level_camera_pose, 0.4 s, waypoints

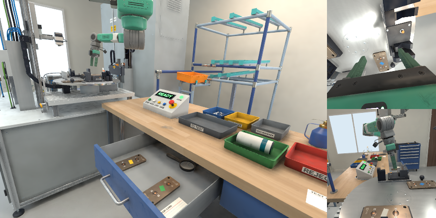R -612 43 1438, -12 98 -12, 67 -1 -74, 91. Camera 528, 1 28 96, 100 -5 0
R347511610488598488567499426091

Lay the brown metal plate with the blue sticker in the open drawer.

R328519604488599488567500426091
